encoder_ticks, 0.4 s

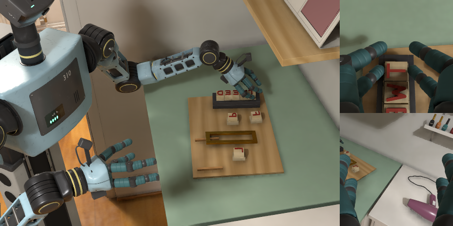R joints 12 33 9 131 -90 61 -131, 465 -136 361, 53 85 -7, 83 -49 28, 112, tips 19 -66 131, 19 66 131, -19 66 131, -19 -66 131. L joints -11 30 38 104 32 -66 91, 448 594 70, 63 31 -71, 44 -90 1, 26, tips 19 23 130, 19 -19 129, -19 -24 130, -19 24 130. Torso joints 705. Base. Camera 996 -805 1141, -43 66 -61, 87 49 -8
2187,2428,2150,3543,1019,2740,560,112,19,-66,131,19,66,131,-19,66,131,-19,-66,131,1922,2390,2479,3228,2414,1302,3086,26,19,23,130,19,-19,129,-19,-24,130,-19,24,130,705,0,0,2048

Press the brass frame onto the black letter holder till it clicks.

2187,2428,2150,3543,1020,2740,561,112,19,-66,131,19,66,131,-19,66,131,-19,-66,131,1922,2390,2479,3228,2414,1302,3086,43,19,30,131,19,-30,131,-19,-30,132,-19,29,131,705,0,0,2048
